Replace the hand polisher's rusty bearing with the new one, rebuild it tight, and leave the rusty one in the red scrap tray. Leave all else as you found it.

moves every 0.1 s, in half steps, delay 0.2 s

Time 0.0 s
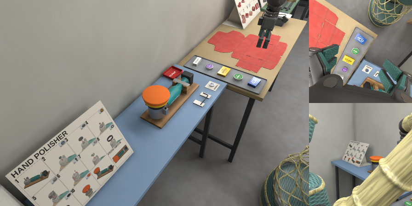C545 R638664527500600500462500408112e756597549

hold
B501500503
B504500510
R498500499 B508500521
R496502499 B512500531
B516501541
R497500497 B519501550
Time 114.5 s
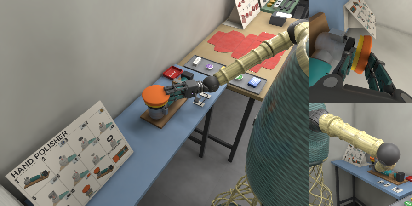C545 R510694463405500470500400500035e669640506

R493492521499478502500e471478514
R495492517499484502500e473480513
R498492514499492502500e485486508
Re497494503
hold
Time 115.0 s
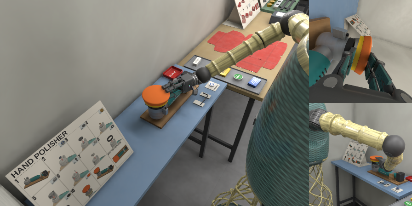C545 R508694467415501447499400500034e660631512

hold
hold
hold
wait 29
R501494509499504502515
R503496509499504502513e504496499
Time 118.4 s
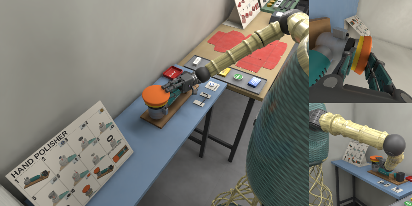C545 R508694467416501447499400500034e659630512

Re504496499
hold
R504498499
R513496504500502500500e510488501
R526496510500504500500e521482500
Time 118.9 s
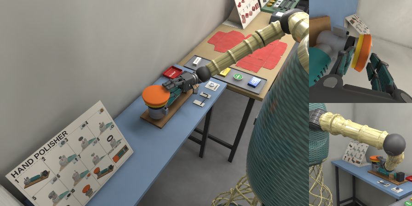C545 R509694468415500448500400500048e659630512

R533496516499504502500e530484497
R533492515499504502500e533486494
R528484511500504500511e533482494
R521462507504504495500e537470495
R515440505505504489521e544456495
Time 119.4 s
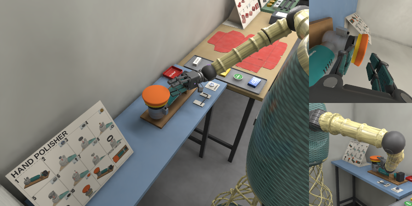C545 R516692472413500451500400500048e665626512

R511426499506504487500e544452493
R506420495505504489511
R504420493505506489500
R506422495505506489506
R505436497505504491500
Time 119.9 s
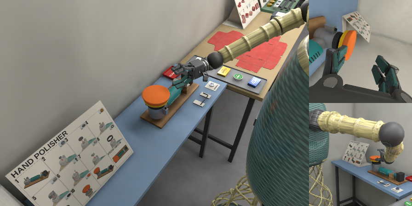C545 R520675472411510455491401496080e676615510

R504452499504502493500
R500474500
hold
R499500497
hold
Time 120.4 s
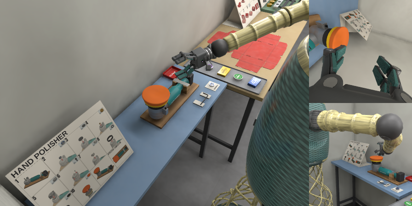C545 R521662472411518458484402493085e683607508

hold
hold
hold
R499500496
hold
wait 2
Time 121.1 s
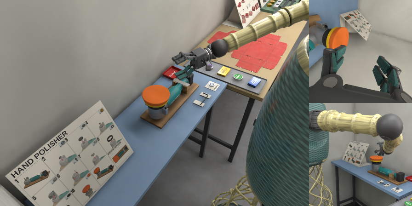C545 R521662472411517458484402493085e683607508

hold
R493500502499502497500
R484500505497504495500
R474502509495508494500
R465502512494512492500
R455504515493514487500
R447506515493516483500
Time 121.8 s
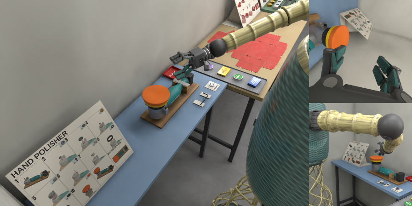C545 R518663473410519461481402495085e680607509

R442510518490518480500
R438512516489520476500
R437516514490522472500
R438518510489524469500
R442522505487524467500
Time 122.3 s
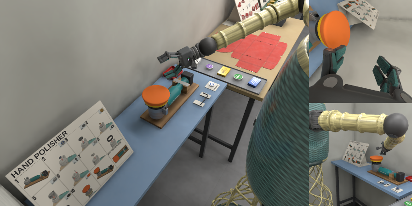C545 R504665478409531472466406508085e666605514

R448522500489524463500
R454522494490522459500
R462520488493522456500e426508508
R471518480493520454500
R485520474493520450500
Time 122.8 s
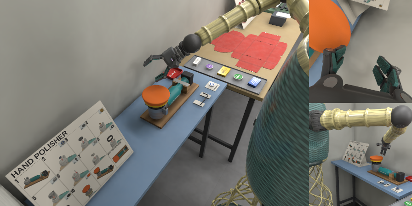C545 R489671479419556485442423528085e642593519

R490510472496518453500
R497506468498516453500
R506498462500514454500
R513492464501512456500
R518490468500510458500
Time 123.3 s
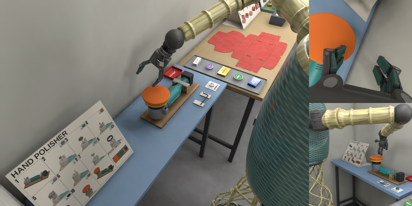C545 R485675473447585493422455543085e621589519

R520486469502508461500e438466485
R522482469503506463500
R522480471504506468500
R518482474502506473500
R516484482503504478500
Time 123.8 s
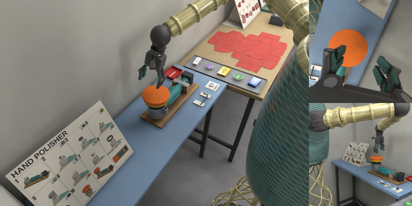C545 R489673465478597497415482549085e604578515

R512486487503502484500
R509490490502500488500
R504494493
R501498498
hold
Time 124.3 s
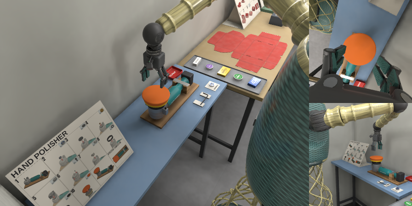C545 R494668459499600500415499552085e595572512

hold
hold
R499512497500504500500
R501526498500508500500
R500544500500512500500e491522503
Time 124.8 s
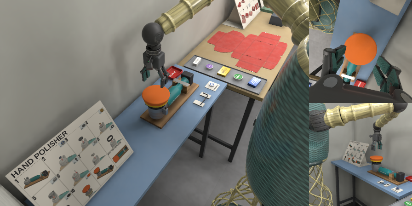C545 R494668459500600500415500552085e595572512

R499554502500516500500e489528503
R500558500500518500500e487528502
R500554500502516501500e487528500
R501540498502512501500
R501526498
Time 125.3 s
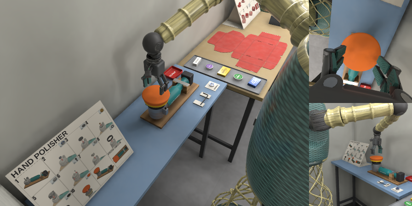C545 R494680459500600500422500562085e592577512

R501512498
R501510498
R500508500
R500508500
R500508500
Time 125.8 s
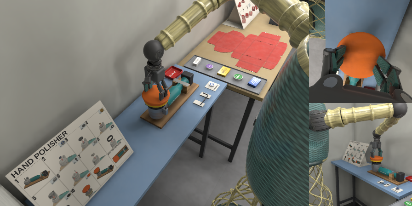C545 R494687459500600500425500566085e590580512

R500510500
R500510500500500500500
R500510500500500500497
R500510500500500500508
hold
R500510500500500500490
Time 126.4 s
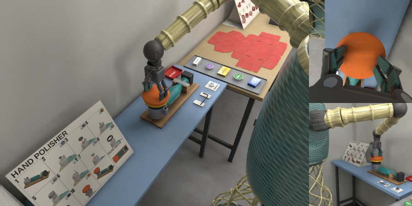C545 R494687459500600500425500566085e590581512

hold
R500512500500500500514
R500514500500500500508
R500514500
hold
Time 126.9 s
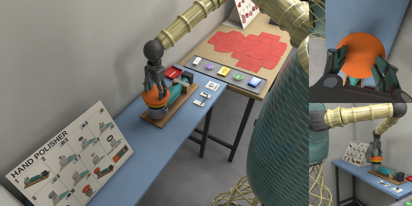C545 R494687459500600500425500566078e590580512

R500510500500492500500
R500510500500478500497e499508502
R500510500500458500509e501510503
R500510500500440500500e501508503
R500510500500430500500e500506500
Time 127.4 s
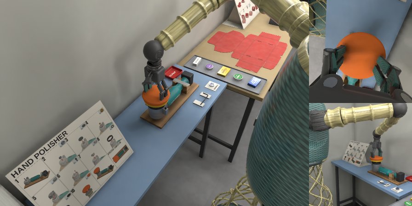C545 R494687459500600500421500561084e590581512

R500510500500426500500e498504499
R500510500500426500500e498506499
R500510500500426500500e499506502
R500510500500426500500e499506502
R500510500500426500500e500504500
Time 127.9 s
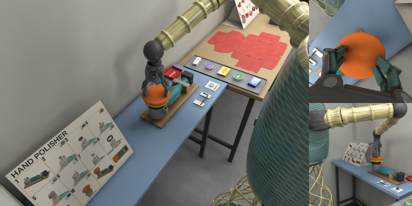C545 R494687459500600500400500503086e590581512

R500510500500426500500e500506500
R500510500500426500500e500506500
R500510500500426500500e499504502
R498510499500426500500e499506502
R498510499500426500500e498504499
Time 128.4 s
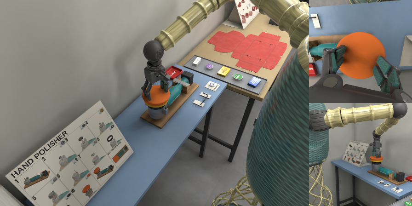C545 R494687459500600500416500445086e590581512

R497510501500424500500e500506500
R497510501500424500500e501506503
R497510501500426500500e499504502
R497510501500426500500e498504499
R498510499500426500500e498504499
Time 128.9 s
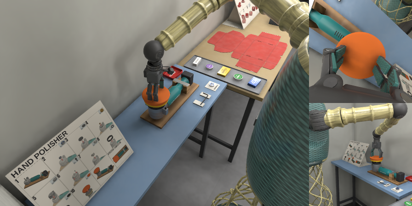C545 R494687459500600500477500403086e591582512

R498510499500426500500e498506499
R496512499500426500500e496506499
R496512499500426500500e496506499
R496512499500426500500e497504501
R498512499500426500500e497506501
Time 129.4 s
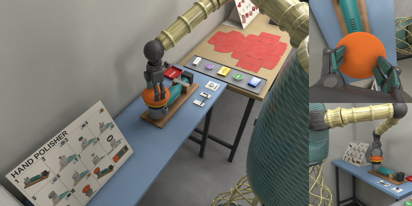C545 R494687459500600500544500410086e591582512

R498512499500426500500e498504499
R499512497500426500500e498506499
R499512497500426500500e496506499
R499512497500426500500e497506501
R499512497500426500500e499506502
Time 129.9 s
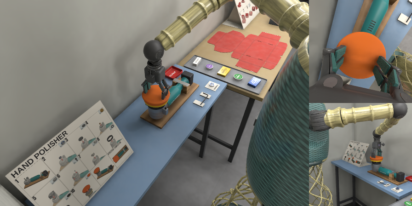C545 R494687459500600500591500458086e591582512

R499512497500424500500e496506499
R499510497500424500500e498506499
R499510497500426500500e498506499
R499512497500426500500e497504501
R499512497500426500500e497506501
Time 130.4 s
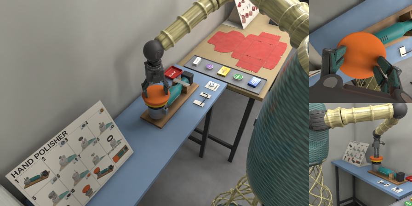C545 R494687459500600500597500525086e591582512

R499512497500426500500e498504499
R499512497500426500500e500506500
R501512498498426499500e498506499
R501512498498426499500e499506502
R501512498500426500500e499506502
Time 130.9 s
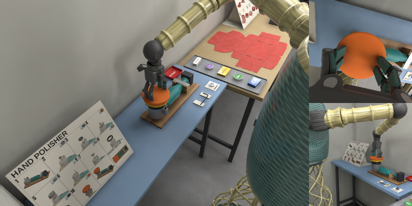C545 R494687459500600501559499581086e590582512

R501512498500426500500e498506499
R500512500498426499500e500506500
R500512500498434499500e500506500
R498512499500448500500e499506502
R498512499500466500500
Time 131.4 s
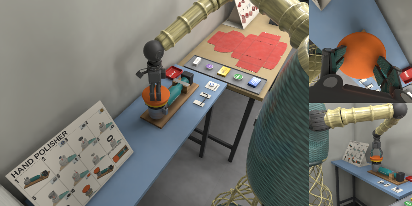C545 R494687459500600500495500600086e591582512

hold
hold
hold
R500498500
R500488500500502500500
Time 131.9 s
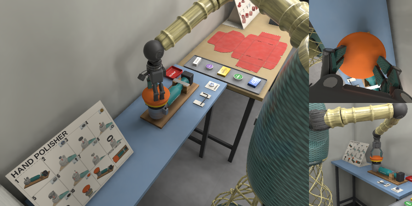C545 R494687459500600500469500595086e591582512

R500488500500520500500
R501492498500544500500e502498501
R501498498500570500500e502504501
R500500500500592500500e500502500
R498500499500600500500e500498500
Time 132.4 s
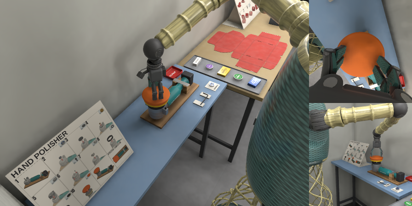C545 R494685459500600500479500598085e591581512

R499500497500602500500e498496499
R501500498500602500500e498498499
R501500498500602500500e500498500
R501502498500602500500e498498499
R501500498500602500500e500498500
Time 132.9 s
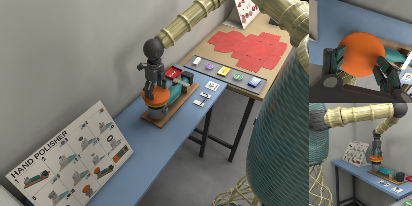C545 R494685459500600500569500572085e591580512

R498498499500602500500e500498500
R498500499500602500500e499498497
R500500500500602500500e499496497
R500500500500602500500e498498499
R500498500500602500500e498498499
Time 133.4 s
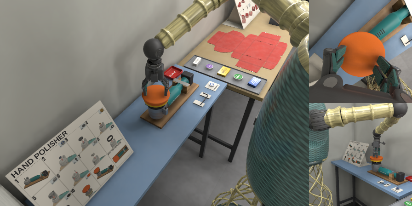C545 R494685459500600500599500485085e591580512

R501502498500600500500e496500499
R501502498500602500500e498500499
R498498499500602500500e498496499
R498500499500602500500e497498497
R500500500500602500500e499498497
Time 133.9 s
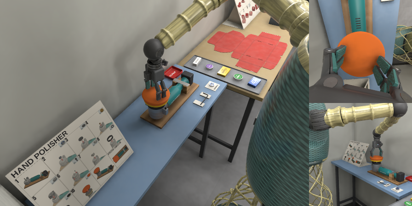C545 R494685459500600500544500410085e591579512

R501500498500602500500e498498499
R500496500500602500500e498494499
R501500498500602500500e498496499
R501502498500602500500e500498500
R500500500500602500500e500496500
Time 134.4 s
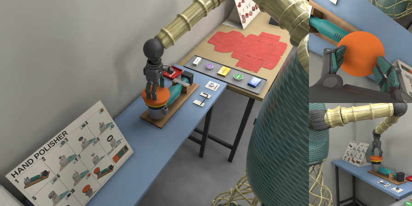C545 R494685459500600500452500412085e590578512

R500500500500602500500e500496500
R500498500500602500500e499496497
R501498498500602500500e501496498
R499498497500600500500e500496500
R499498497500598500500e498496499
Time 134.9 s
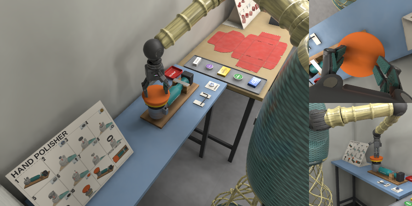C545 R494685459500600500401500489085e590577511

R500500500500580500500e498496499
R500502500500558500500e500498500
R500506500499532502500
R501512498
R501512498500500500500
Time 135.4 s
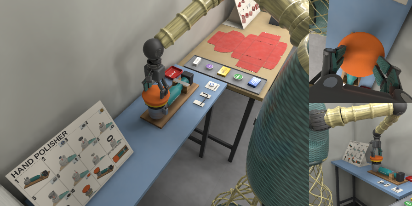C545 R494685459500600500423500563085e590576511

R499510497501496498500
R498508499500482500500
R498508499500464500500
R498508499500442500500e499508502
R501508498500426500500e501512503
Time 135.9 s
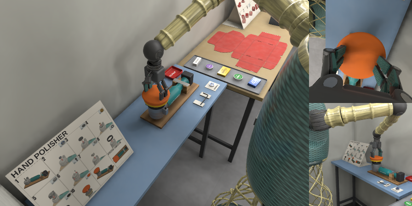C545 R494687459500600500422500563085e589577511

R500508500500420500500e501510503
R500508500500418500500e500508500
R500508500500418500500e500506500
R498508499500418500500e498506499
R498508499500418500500e497506501
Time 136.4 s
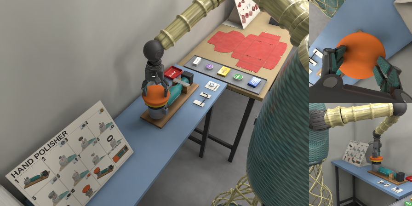C545 R494687459500600500400500504086e589578511

R498508499500418500500e499506502
R498508499500418500500e498506499
R498508499500416500500e500506500
R498508499500416500500e499506502
R498508499500418500500e499504502
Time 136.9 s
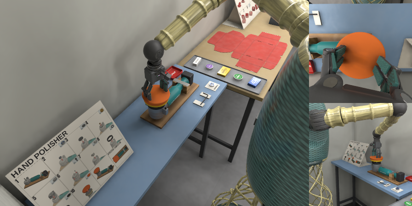C545 R494687459500600500425500434086e589578511

R498508499500418500500e500504500
R498508499500418500500e500506500
R498508499500418500500e499506502
R498508499500418500500e499504502
R498508499500418500500e498506499
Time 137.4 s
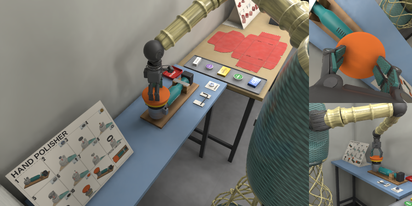C545 R494687459500600500491500400086e590579512

R498508499500418500500e500506500
R498508499500418500500e498506499
R498508499500418500500e497504501
R498508499500418500500e497506501
R499508497500418500500e498506499
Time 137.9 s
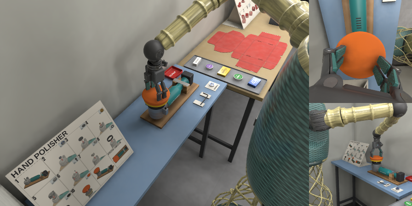C545 R494686459500600500562500421086e590579512

R499508497500418500500e498506499
R499508497500418500500e498506499
R499510497500418500500e497504501
R499508497500416500500e499506502
R499508497500416500500e498506499
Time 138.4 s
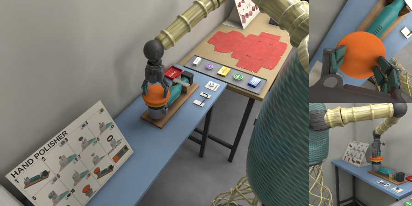C545 R494686459500600500599500485086e590580512

R499508497500418500500e498506499
R499508497500418500500e498506499
R498508499500418500500e499504502
R498508499500418500500e499506502
R498508499500418500500e500504500
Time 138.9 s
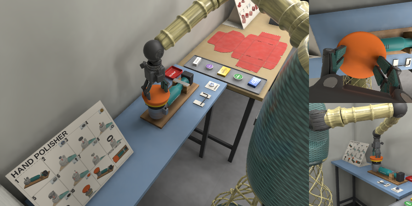C545 R494686459500600500586500551085e590580512

R498508499500418500500e500506500
R498508499500418500500e501506503
R498508499500418500500e499504502
R498508499500420500500e500504500
R498510499498434499500e500506500
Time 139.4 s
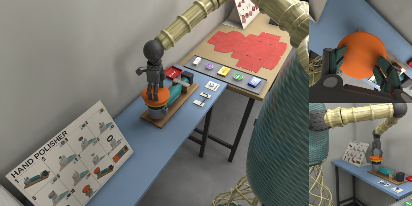C545 R494686459500600500520500598085e590580512

R498510499498452499500e498506499
R498510499500474500500
R498510499500490500500
hold
hold
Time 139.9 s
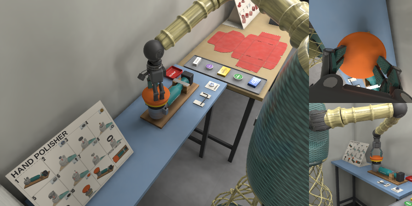C545 R494686459500600500470500595085e590580512

R498498499
R498490499500502500500
R500488500500520500500
R502494501500544500500e504500501
R500498500500570500500e501504503
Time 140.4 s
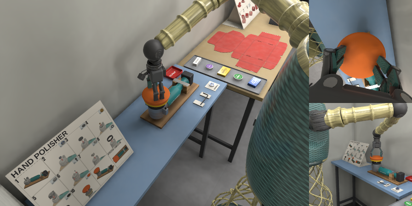C545 R494686459500600500470500595085e590580512

R498500499500592500500
R498500499500600500500e498496499
R501500498500602500500e502502501
R501498498500602500500e502500501
R500498500500602500500e499496497
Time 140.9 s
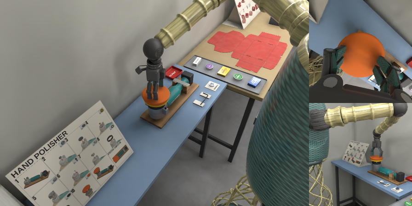C545 R494685459500600500537500593085e590579512

R498500499500602500500e498496499
R498500499500602500500e498496499
R500500500500602500500e498496499
R503502499500602500500e499498497
R501498498500602500500e499496497
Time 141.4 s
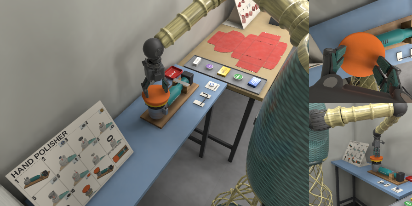C545 R494685459500600500597500523085e590578512

R501498498500602500500e500498500
R498498499500602500500e496496499
R499502497500602500500e496496499
R499502497500602500500e497498497
R500500500500602500500e497496497
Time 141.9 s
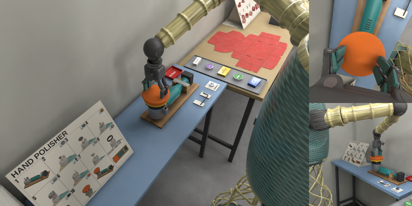C545 R494684459500600500575500433085e590577512

R500500500501600498500e498496499
R501498498500600500500e496496499
R501500498500602500500e498496499
R500500500500602500500e499494497
R500500500500602500500e499496497
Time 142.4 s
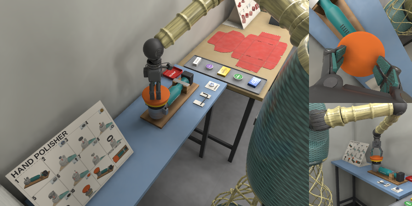C545 R494685459500600500489500401085e590576511

R501500498500602500500e498496499
R501498498500602500500e498494499
R500500500500602500500e499496497
R500500500500602500500e499496497
R498498499500602500500e498494499
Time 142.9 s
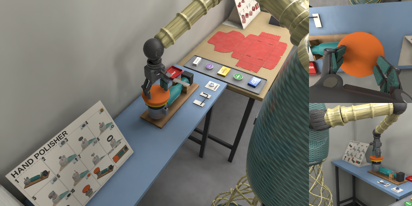C545 R494685459500600500412500452085e589575511

R498500499500602500500e496494499
R501502498500598500500e497494497
R501500498500580500500e501494498
R501500498500558500500e500496500
R500504500500532500500
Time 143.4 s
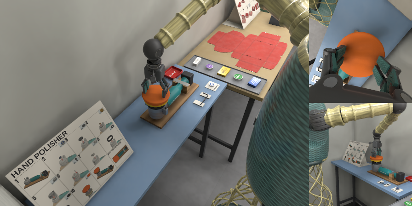C545 R494685459500600500410500544085e588573510

R500510500
R500512500
R500508500500496500500
R500506500500482500500
R500506500500464500500e501508503
